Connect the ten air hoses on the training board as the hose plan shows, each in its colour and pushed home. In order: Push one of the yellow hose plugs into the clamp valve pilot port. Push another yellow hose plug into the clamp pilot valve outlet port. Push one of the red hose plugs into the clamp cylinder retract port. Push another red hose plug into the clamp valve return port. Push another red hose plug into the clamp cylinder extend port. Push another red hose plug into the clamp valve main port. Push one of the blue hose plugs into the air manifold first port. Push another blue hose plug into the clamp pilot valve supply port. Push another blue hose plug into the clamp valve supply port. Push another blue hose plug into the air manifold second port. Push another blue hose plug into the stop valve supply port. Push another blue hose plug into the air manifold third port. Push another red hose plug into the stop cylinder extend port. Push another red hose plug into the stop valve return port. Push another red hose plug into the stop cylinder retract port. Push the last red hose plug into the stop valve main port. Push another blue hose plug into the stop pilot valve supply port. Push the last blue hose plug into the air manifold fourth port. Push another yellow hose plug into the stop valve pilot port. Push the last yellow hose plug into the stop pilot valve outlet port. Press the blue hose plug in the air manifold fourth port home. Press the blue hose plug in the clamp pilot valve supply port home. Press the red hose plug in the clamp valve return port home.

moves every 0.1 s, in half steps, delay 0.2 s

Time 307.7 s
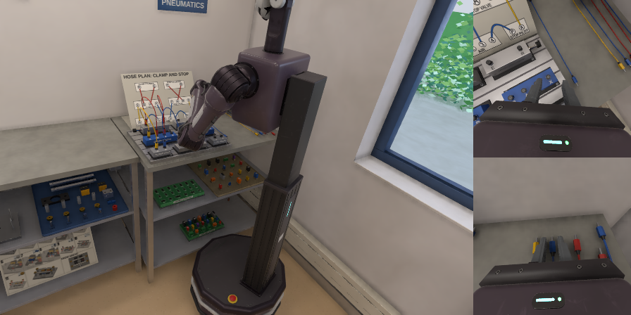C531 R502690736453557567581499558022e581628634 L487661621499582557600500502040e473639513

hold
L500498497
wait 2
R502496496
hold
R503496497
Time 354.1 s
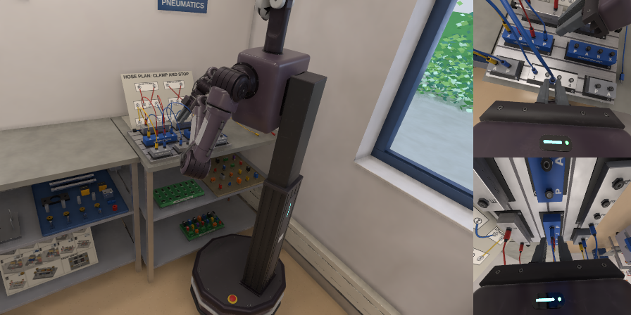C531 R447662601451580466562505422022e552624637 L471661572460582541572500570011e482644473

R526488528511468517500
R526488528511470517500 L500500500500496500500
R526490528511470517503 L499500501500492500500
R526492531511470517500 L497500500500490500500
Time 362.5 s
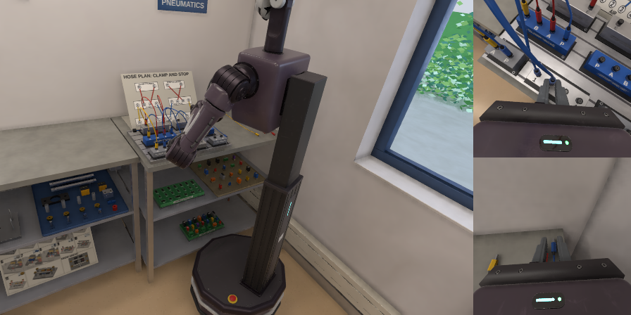C531 R522683756452557567581500558020e583612646 L464675575447581525542500591011e468639482

hold
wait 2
L503504497
L504504496
hold
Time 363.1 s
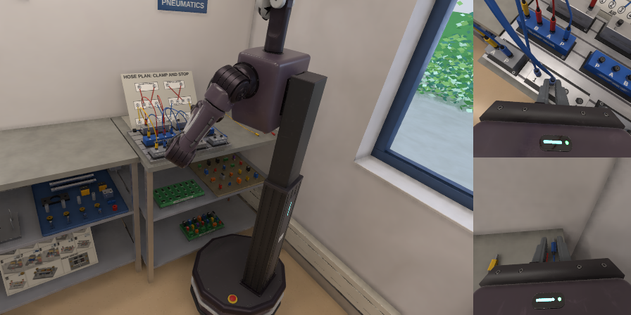C531 R522683756452557567581500558020e582612646 L464675575447581525542500591011e467639482

L502506496
hold
hold
L501504499
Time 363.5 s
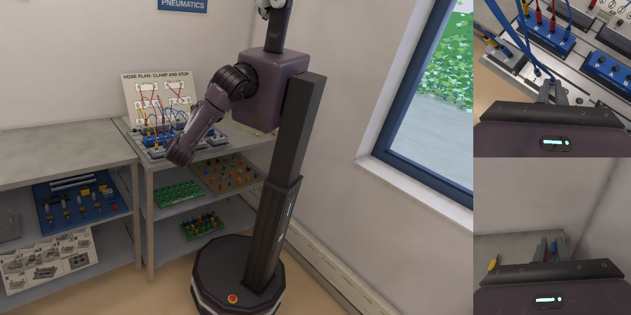C531 R522683756452557567581500558020e582612646 L464675575447581525542500591011e467639482

L501504499
L503502497
L503504497
L502504496
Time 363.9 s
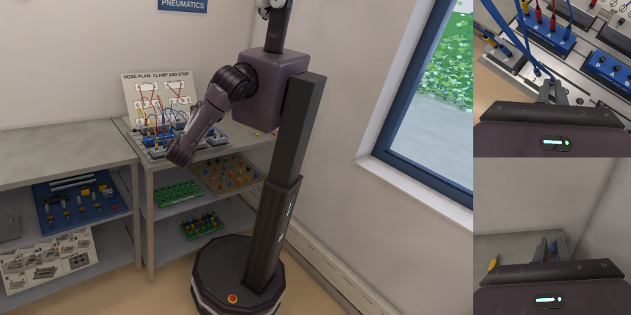C531 R522683756452557567581500558020e583612646 L463676576447581525542500591011e467639482

L500506497
L500508497
L500508497500500500500
L500508497
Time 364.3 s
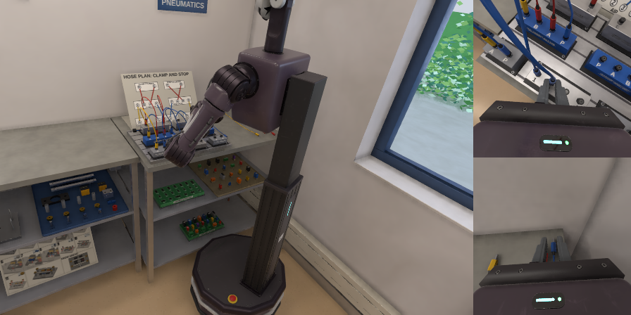C531 R522683756452557567581500558020e583612646 L463677576447581525542500591011e466639482

L500510497
L500510497
L500512497500500500500
hold
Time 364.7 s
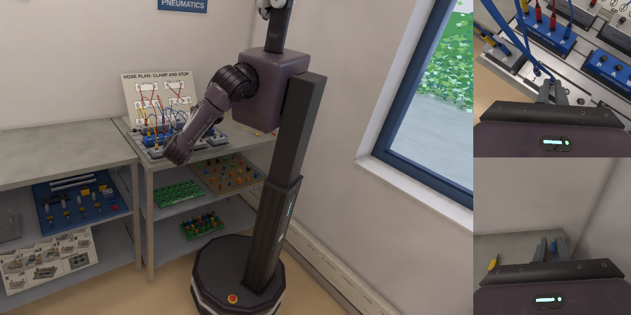C531 R522682756452557567581500558020e582612646 L463677575447581525542500591011e464638482

L499512496
L497512497499500499500
L497512497499500501500
L497510497
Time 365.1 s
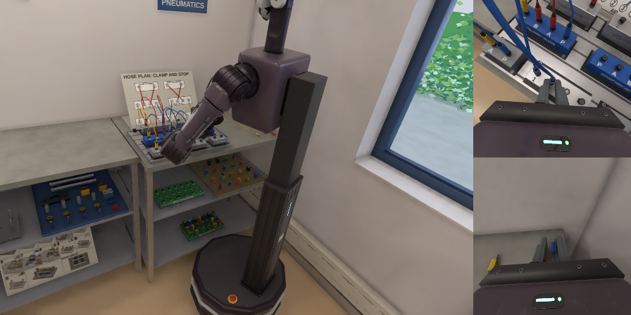C531 R522683756452557567581500558020e582612646 L463678575446580526542500591011e463637483

L497510497500500500500
L499510496
L497512497500500500500
hold
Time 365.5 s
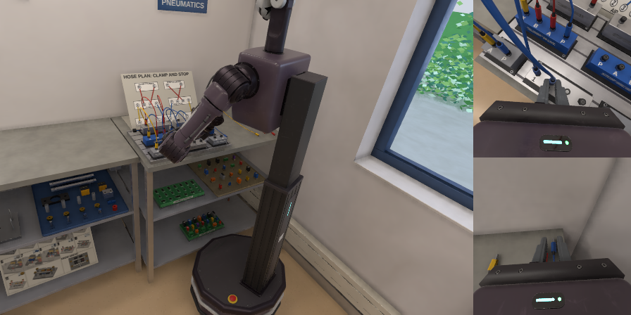C531 R522683756452557567581500558020e582612646 L463678575445579526542500591011e461636484

L499514496
L499500499500500500500
hold
hold
